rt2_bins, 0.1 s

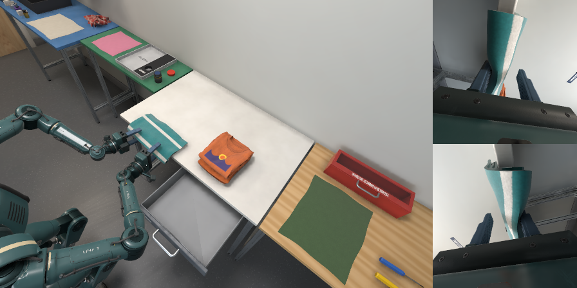R 647 -71 810, 99 14 -6, -6 0 -100, 48. L 642 65 811, 99 -15 -7, 7 1 100, 48. Base. Camera 299 -620 1690, 51 33 -80, 63 -77 9

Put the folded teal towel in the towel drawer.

0 128 128 128 128 128 128 153 128 128 128 128 128 128 152 128 128 128
